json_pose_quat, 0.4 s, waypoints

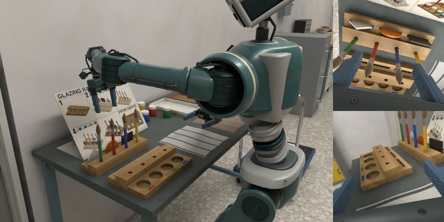R 330 -112 118, 25 96 -9, 97 -25 0, 110. L 572 182 225, -13 0 -99, 3 -100 0, 82. Base. Camera -287 925 614, 56 -75 -35, -80 -60 -1
{"right": {"position": [0.330, -0.112, 0.118], "rotation": [0.413, -0.583, -0.452, -0.534], "gripper": 0.110}, "left": {"position": [0.572, 0.182, 0.225], "rotation": [0.001, 0.998, 0.016, -0.067], "gripper": 0.082}, "base": [0.000, 0.000, 0.000]}

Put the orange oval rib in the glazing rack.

{"right": {"position": [0.329, -0.112, 0.118]}, "left": {"position": [0.566, 0.179, 0.090], "rotation": [0.001, 0.998, 0.009, -0.069]}}
